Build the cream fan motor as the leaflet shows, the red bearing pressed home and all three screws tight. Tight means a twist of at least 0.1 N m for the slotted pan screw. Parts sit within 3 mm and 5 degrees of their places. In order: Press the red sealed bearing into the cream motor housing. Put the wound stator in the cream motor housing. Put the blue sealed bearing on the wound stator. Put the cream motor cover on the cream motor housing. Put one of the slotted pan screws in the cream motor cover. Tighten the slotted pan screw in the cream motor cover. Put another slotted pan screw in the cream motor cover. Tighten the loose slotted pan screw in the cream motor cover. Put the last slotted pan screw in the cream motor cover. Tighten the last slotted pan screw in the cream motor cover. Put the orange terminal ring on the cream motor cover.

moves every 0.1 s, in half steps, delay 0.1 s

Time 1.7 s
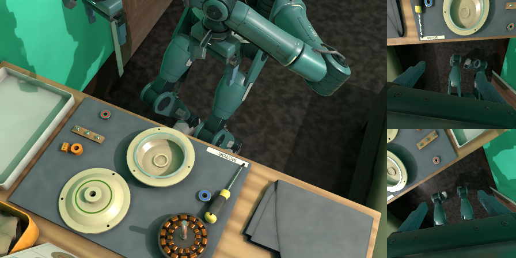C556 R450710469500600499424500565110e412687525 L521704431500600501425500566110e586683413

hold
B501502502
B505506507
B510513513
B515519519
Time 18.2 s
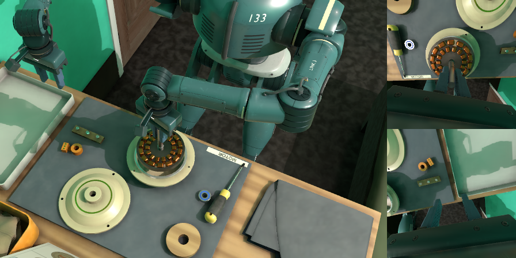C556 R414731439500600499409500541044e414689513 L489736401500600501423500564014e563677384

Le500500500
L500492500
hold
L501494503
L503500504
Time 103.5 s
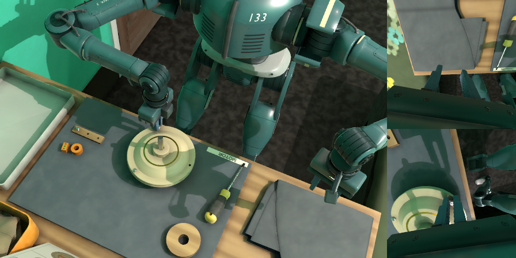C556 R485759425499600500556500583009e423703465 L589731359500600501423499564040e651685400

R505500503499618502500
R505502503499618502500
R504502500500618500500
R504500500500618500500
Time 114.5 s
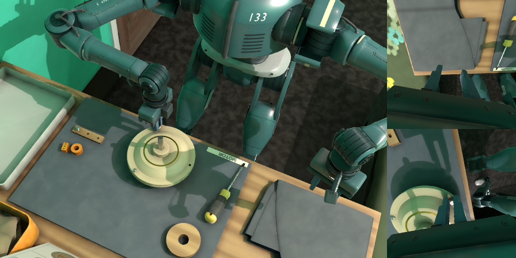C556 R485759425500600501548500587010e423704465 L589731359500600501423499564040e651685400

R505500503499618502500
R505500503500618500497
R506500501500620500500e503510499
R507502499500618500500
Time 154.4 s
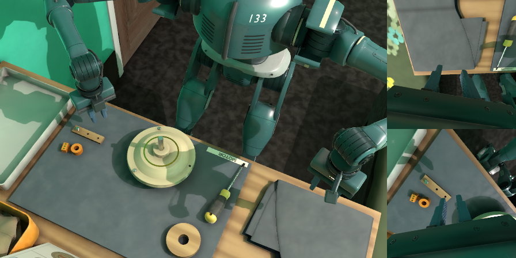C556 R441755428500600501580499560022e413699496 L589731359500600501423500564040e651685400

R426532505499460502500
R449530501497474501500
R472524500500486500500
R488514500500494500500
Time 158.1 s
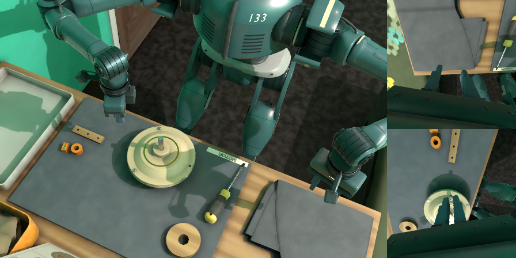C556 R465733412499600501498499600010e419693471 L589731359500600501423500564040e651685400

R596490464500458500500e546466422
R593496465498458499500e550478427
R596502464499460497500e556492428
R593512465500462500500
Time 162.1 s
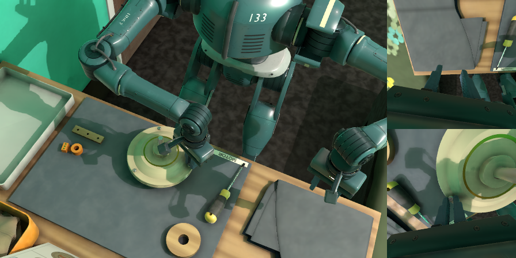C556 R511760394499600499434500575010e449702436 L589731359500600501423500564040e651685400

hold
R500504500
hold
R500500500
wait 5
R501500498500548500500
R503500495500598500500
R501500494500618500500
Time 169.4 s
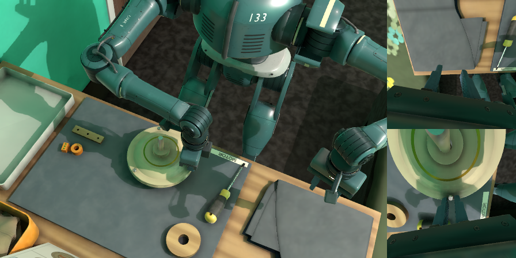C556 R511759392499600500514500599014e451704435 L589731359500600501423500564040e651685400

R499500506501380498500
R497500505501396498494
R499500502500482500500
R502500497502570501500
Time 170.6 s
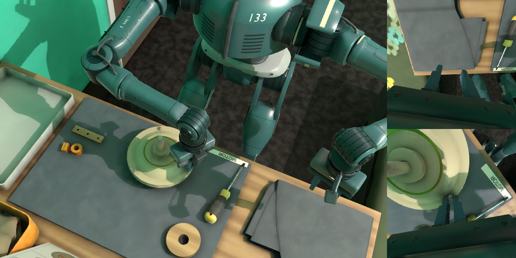C556 R510760391500600501588499547010e451706436 L589731359500600501423499564040e651685400

R499500502500522500500
R503500502500432500500
R506500501500388500500
R505500503500380500500
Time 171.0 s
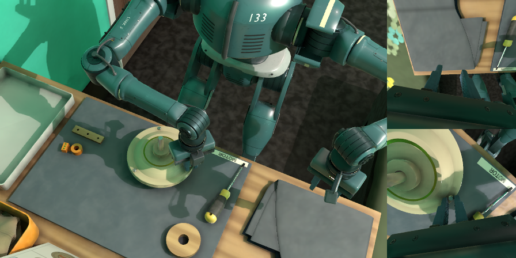C556 R510759391500600501587500550014e450707436 L589731359500600501423500564040e651685400

R504500505500378500500
R502500505500382500500
R501500507501382498500
R501500507501380498500
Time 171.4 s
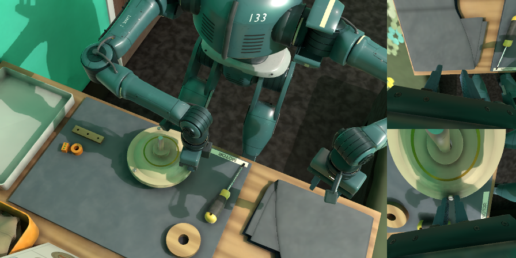C556 R511760392499600500515500599014e451704435 L589731359500600501423499564040e651685400

R499500506500380500500
R497500505500398500494
R499500502500480500500
R502500497500570500500
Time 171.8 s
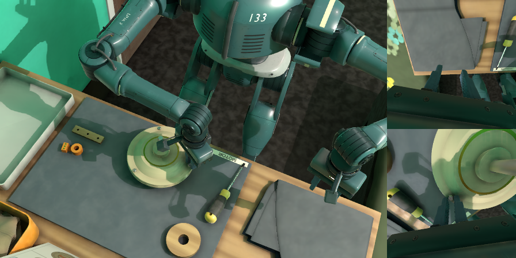C556 R511760394499600499442500582010e449702435 L589731359500600501423499564040e651685400

R501500494502612501500
R501500494500620500500
R498500495499618502497
R498500495500618500500
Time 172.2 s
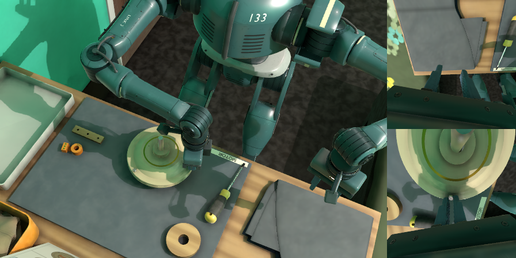C556 R511760392499600501530500595010e451704435 L589731359500600501423499564040e651685400

R496500495500620500500
R496500495500620500500
R495500497501620503500e499520506
R494500499501610503500
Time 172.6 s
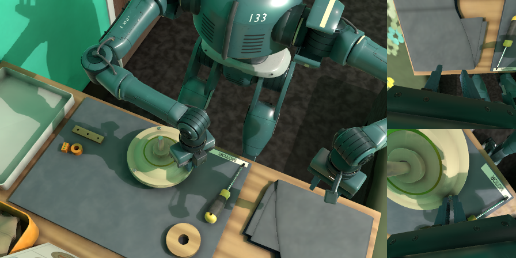C556 R510760391500600501589499546010e451706436 L589731359500600501423499564040e651685400

R496500500500568500500
R499500502500524500500
R500500500
hold
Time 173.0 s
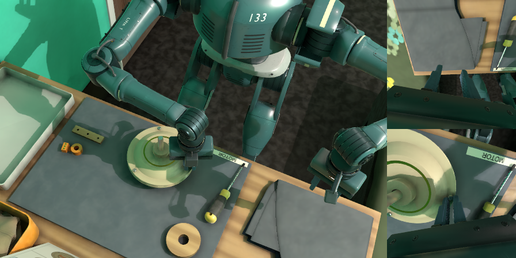C556 R510760391501600501600499505010e451708436 L589731359500600501423499564040e651685400

R500500500500490500504
R503500502500450500500
R503500502500406500500
R505500503498384499500
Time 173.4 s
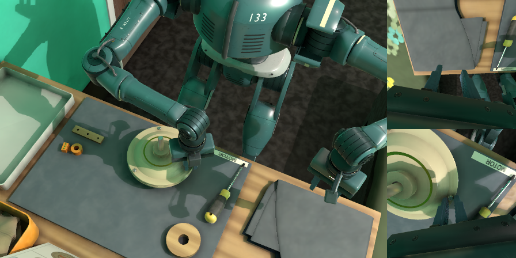C556 R510760391500600501595500530014e451708436 L589731359500600501423499564040e651685400

R505500503500380500500
R504500505500380500500
R503498506501380498500
R501500507501382498500
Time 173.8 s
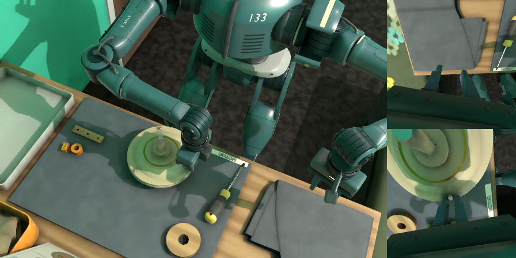C556 R511760392499600501525500597014e451704435 L589731359500600501423499564040e651685400

R499500506500380500500
R497500505500380500500
R498498503501396498494
R499500502501482498500
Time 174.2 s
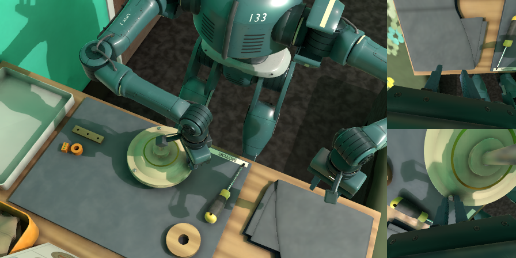C556 R511760393499600500450500587014e450702435 L589731359500600501423499564040e651685400

R502500497500570500500
R501500494501612503500
R501500494499618502497
R498502495500620500500
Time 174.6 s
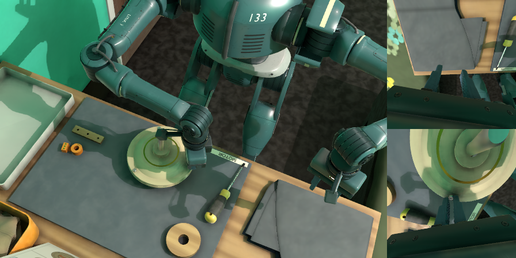C556 R511759393499600501497499600010e450703435 L589731359500600501423499564040e651685400

R497502494500620500500
R496502495500620500500
R496502495499618502500
R495502497499620502500
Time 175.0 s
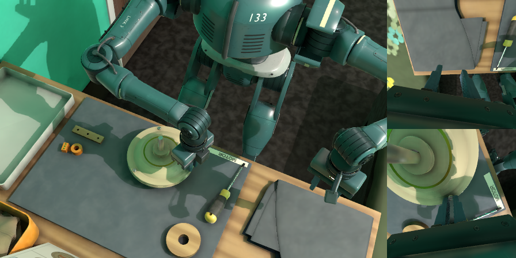C556 R510759391500600501576499565010e451705435 L589731359500600501423499564040e651685400

R494502499500604500515
R498500499500524500504
R503500502500440500500
R502502501500400500500
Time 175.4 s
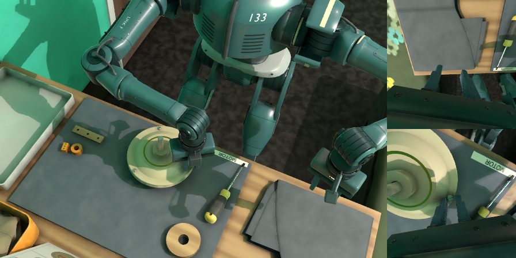C556 R510759391500600501596499529015e450707436 L589731359500600501423499564040e651685400

R505500503500392500500
R504498505500394500500
R503500506500394500500
R502500505500394500500
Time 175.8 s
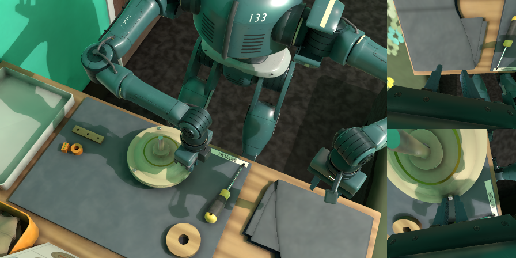C556 R511760392499600501546500589014e451704435 L589731359500600501423499564040e651685400

R500500504500392500500
R500500504501394498500
R500500504501408498494
R499500502500486500500
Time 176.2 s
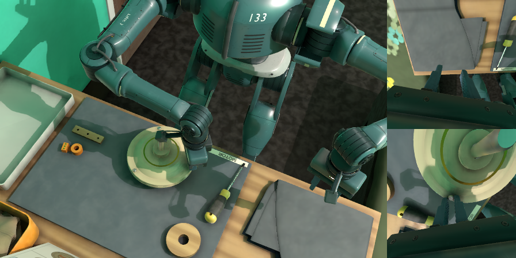C556 R511760393499600500470499595014e450702435 L589731359500600501423499564040e651685400

R500500496500572500500
R499500493500612500500
R498500495499620502500
R497500494499618502497e504516500
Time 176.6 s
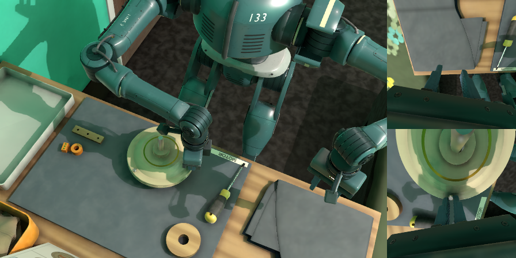C556 R511760392499600501520500598010e450703435 L589731359500600501423499564040e651685400

R496500495500618500500
R496500495500618500500
R495500497500604500504
R498500499500520500500
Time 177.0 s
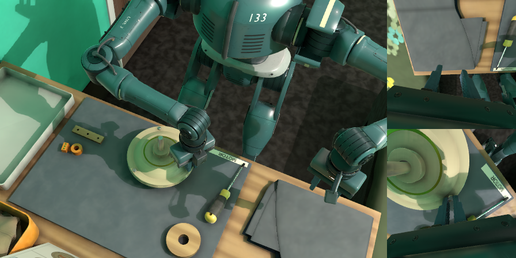C556 R510760391500600501588499547010e451706436 L589731359500600501423499564040e651685400

R503500502500430500500
R507500504500388500500
R506500506500380500500
R502500505500382500500
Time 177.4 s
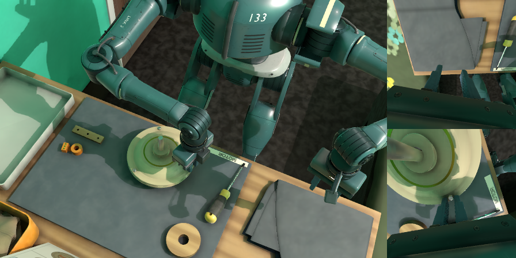C556 R511760392500600501555499583014e451705435 L589731359500600501423499564040e651685400

R501500507500382500500
R499500506501382498500
R499500506501396498494
R499500502500478500500
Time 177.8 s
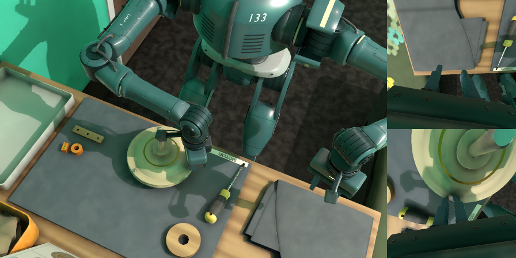C556 R511760393499600500472499596014e450702435 L589731359500600501423499564040e651685400

R500500496500568500500
R499500493500612500500
R499500493499620502500
R497500494499618502497
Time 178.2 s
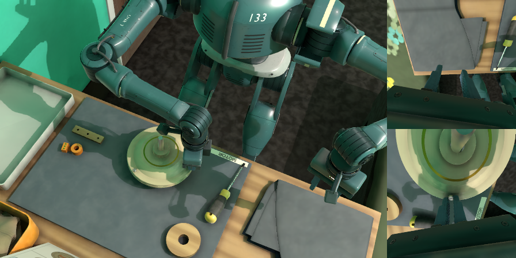C556 R511760392499600501520500598010e450703435 L589731359500600501423499564040e651685400

R496500495500618500500
R496500495500620500500e500520504
R495500497500602500504
R498500499500520500500
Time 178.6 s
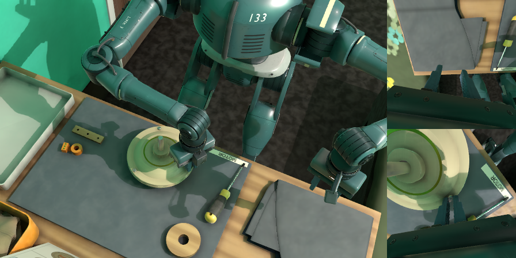C556 R510760391500600501588499548010e451706436 L589731359500600501423499564040e651685400

R503500502500430500500
R507500504500388500500
R506500506500380500500
R502500505500382500500
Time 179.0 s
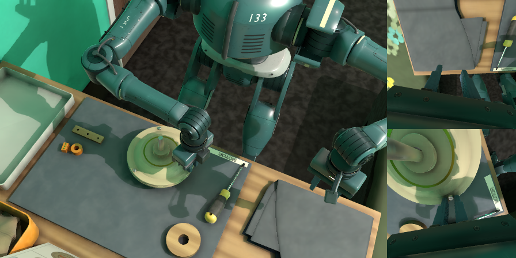C556 R511760392499600501546499589014e451705435 L589731359500600501423499564040e651685400

R501500507500382500500
R499500506500380500500
R499500506501396498494
R500500500501480498500
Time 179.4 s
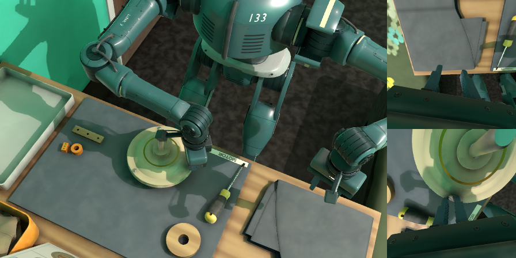C556 R511760393499600500471500596014e450703435 L589731359500600501423499564040e651685400

R500500496500570500500
R501500494499612502500
R499500493499618502500
R498500495500618500497
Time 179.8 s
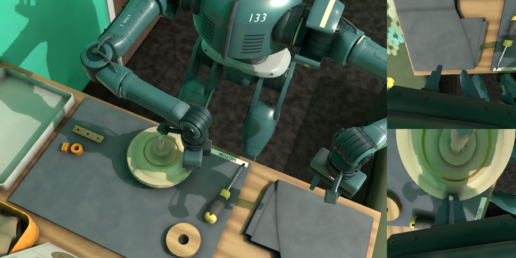C556 R511760392499600501519500598010e451703435 L589731359500600501423500564040e651685400

R497500494500620500500
R496500495500618500500
R496500495499610502500
R497500498499568502500
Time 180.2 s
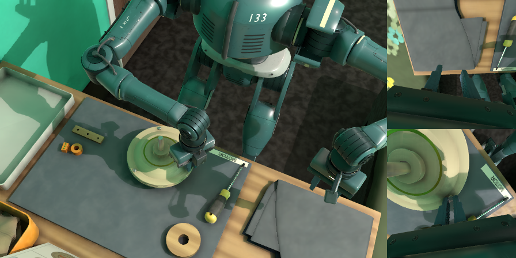C556 R510760391500600501588499547010e451706436 L589731359500600501423500564040e651685400

R498500499500524500500
R500500500500504500500
hold
hold
R502500501500450500504
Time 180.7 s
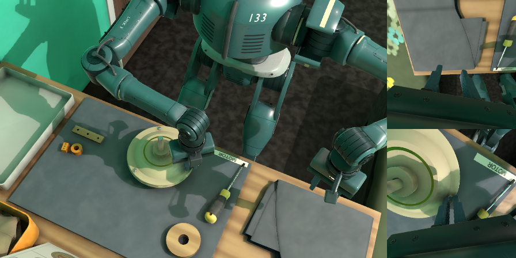C556 R510760391500600501596499528010e451707436 L589731359500600501423500564040e651685400

R503500502500400500500
R505500503498382499500
R504500505499382497500
R503500506500382500500
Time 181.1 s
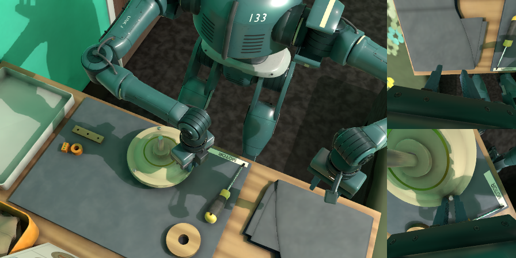C556 R511760392499600501564500577014e451705435 L589731359500600501423499564040e651685400

R502500505500380500500
R501500507500380500500
R499500506501398498494
R499500502500482500500
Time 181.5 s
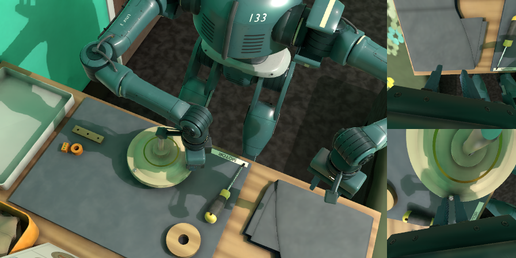C556 R511760393499600500480500598014e450702435 L589731359500600501423499564040e651685400

R500500496500570500500
R499500493502612501500
R498500495502620501497
R497500494499620502500
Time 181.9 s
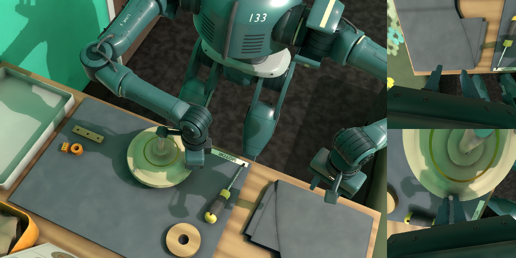C556 R511760392499600501508499600010e451703435 L589731359500600501423499564040e651685400

R496500495499618502500e501516503
R496500495499620502500
R495500497500602500504
R498500499500520500500
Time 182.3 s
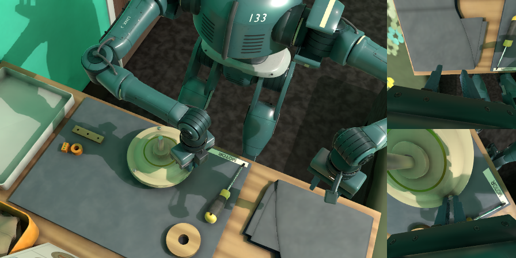C556 R510760391500600501583500556010e451706435 L589731359500600501423499564040e651685400

R503500502500430500500
R507500504500388500500
R504500505500382500500
R502500505500382500500
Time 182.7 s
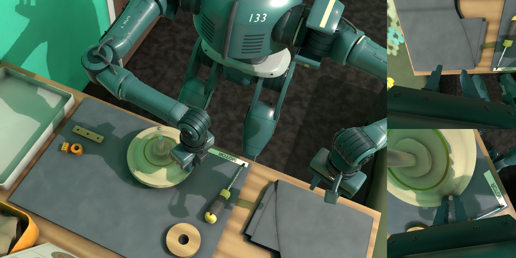C556 R511760391499600501565500576014e451705435 L589731359500600501423499564040e651685400

R501500507501382498500
R501500507501382498500
R499500506501398498494
R499500502500480500500
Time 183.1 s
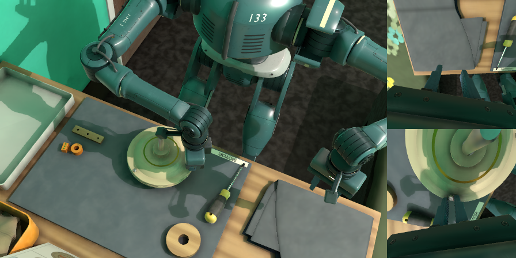C556 R511760393499600500481499598014e450702435 L589731359500600501423500564040e651685400

R500500496500570500500
R501500494500612500500
R499500493499618502500
R497500494499620502497
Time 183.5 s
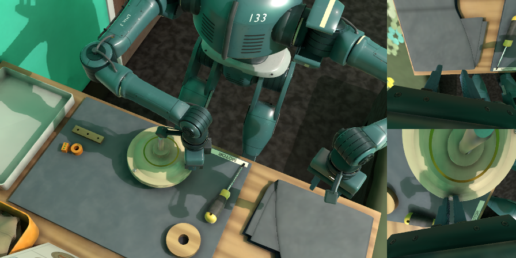C556 R511760392499600501508499600010e450703435 L589731359500600501423499564040e651685400

R497500494500620500500
R496500495500620500500
R495500497499602502504e500518504
R498500499500518500500
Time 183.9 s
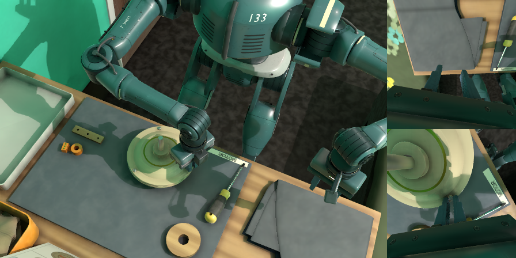C556 R510760391500600501583499556010e451705436 L589731359500600501423500564040e651685400

R503500502500430500500
R504500505500390500500
R504500505500380500500
R502500505500380500500
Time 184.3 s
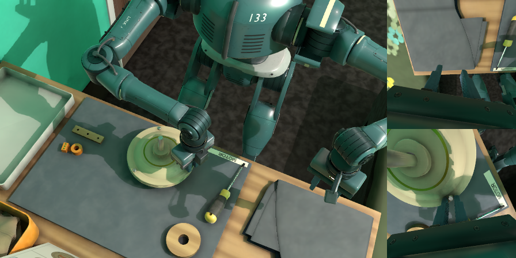C556 R511760392499600501556499583014e451705435 L589731359500600501423499564040e651685400

R502500505501380498500
R501500507501382498500
R499500506501396498494
R499500502500478500500
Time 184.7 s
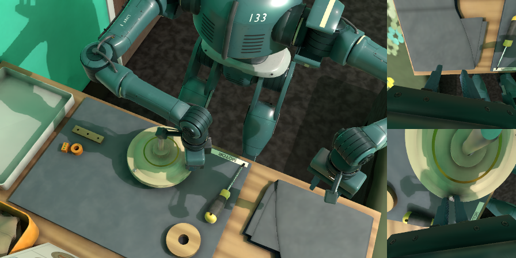C556 R511760393499600500481499598014e450703435 L589731359500600501423499564040e651685400

R500500496500568500500
R501500494500612500500
R499500493499620502500
R497500494499618502497
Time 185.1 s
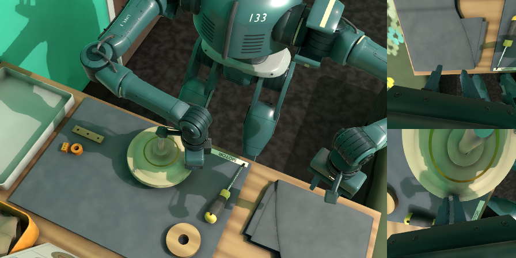C556 R511760392499600501519499598010e451704435 L589731359500600501423499564040e651685400

R497500494500620500500
R496500495500618500500
R495500497499604502504
R498500499499526502500
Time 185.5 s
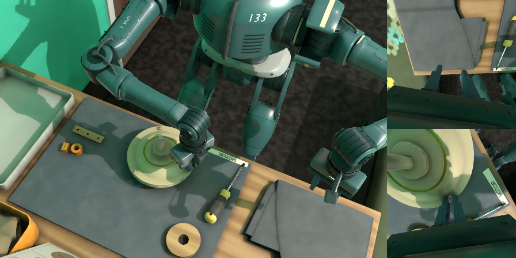C556 R510760391500600501583499556010e451706436 L589731359500600501423500564040e651685400

R503500502500444500500
R505500503501402498500
R504500505501396498500
R503500504500394500500
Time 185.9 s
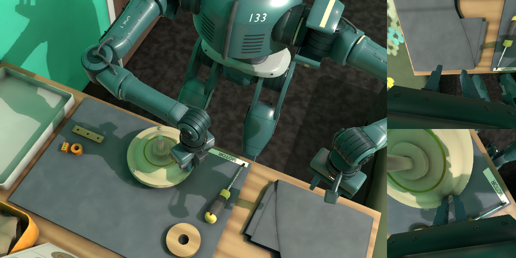C556 R511760391500600501570499571014e451705435 L589731359500600501423499564040e651685400

R502500505500394500500
R502500505500396500500
R500500504501412498494
R500500500501492498500
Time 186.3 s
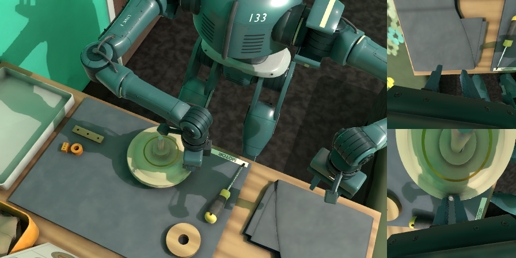C556 R511760393499600500490500599014e450702435 L589731359500600501423499564040e651685400

R499500497500574500500
R498500495499610502500
R497500494499618502500
R497500494500620500497
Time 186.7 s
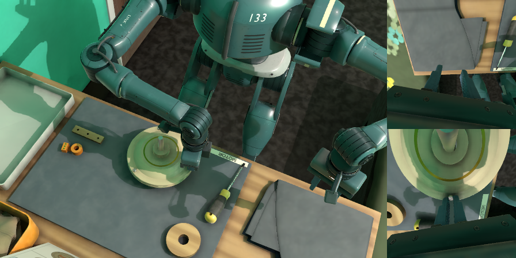C556 R511760392499600501530499595010e451703435 L589731359500600501423499564040e651685400

R496500495500604500504
R498500499500518500500
R503500502500432500500
R504500505500390500500
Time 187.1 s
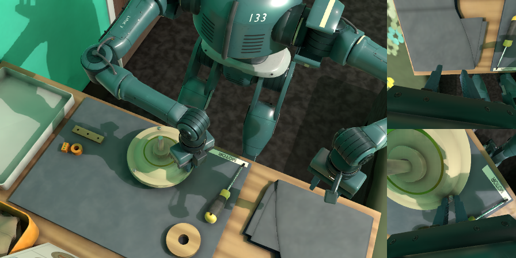C556 R510760391500600501572499569014e451705435 L588731359500600501423500564040e651685400

R503500506500380500500
R501500507500380500500
R502500505498396499494
R500500500500482500500
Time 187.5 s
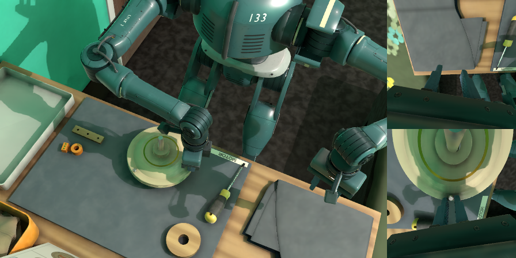C556 R511760393499600500493500600014e450702435 L589731359500600501423499564040e651685400

R499500497500570500500
R498500495500612500500
R497500494500618500497
R496500495500620500500e503520502
